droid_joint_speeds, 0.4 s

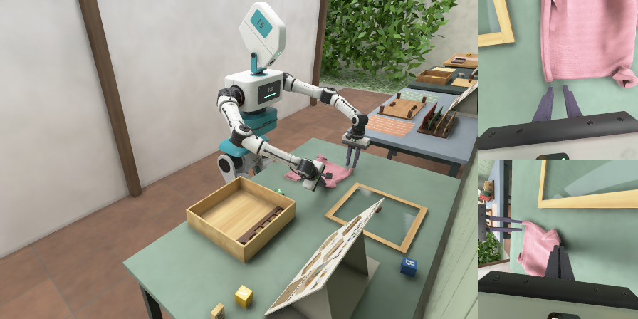R joints 73 36 -94 57 135 -59 1, 578 -128 29, 3 72 -69, 1 -69 -72, 2. L joints 79 16 -88 52 83 -83 -53, 600 152 27, 0 -1 -100, -100 -2 1, 25. Torso joints 359. Base. Camera 1051 -1226 801, -60 64 -48, 74 67 -3

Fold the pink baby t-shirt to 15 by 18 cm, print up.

[0.00, 0.00, 0.00, 0.00, 0.00, 0.00, 0.00, 1.00, 0.08, 0.10, 0.05, 0.18, 0.00, -0.12, 0.39, 0.76, 0.000, 0.000, 0.000, 0.000]
